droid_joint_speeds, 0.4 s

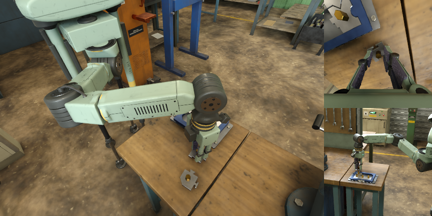R joints 42 103 -82 92 -76 97 -24, 756 51 32, 0 0 -100, 97 -24 0, 30. Torso joints 578. Base. Camera 924 -182 523, -58 38 -72, 60 80 -7

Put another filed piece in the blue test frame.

[0.00, 0.00, 0.00, 0.00, 0.00, 0.00, 0.00, 0.96, 0.000, 0.000, 0.000, 0.000]
